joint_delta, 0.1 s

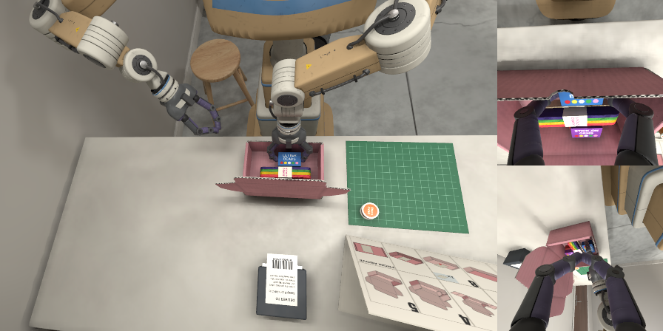R joints 63 59 -63 129 -67 -7 -7, 342 -188 970, 19 52 -83, -94 35 1, 0, tips 0 -4 146, 0 7 147. L joints 83 -13 -116 77 -65 -14 92, 369 10 824, 21 1 -98, -1 100 0, 64, tips 0 42 146, 0 -38 146. Torso joints 549. Base. Camera 659 20 1573, -33 -16 -93, -8 99 -15

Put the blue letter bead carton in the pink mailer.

R500500500501500500501500t500511494i500481491 L500501500500501500500499t500501500i500499500 B500500500
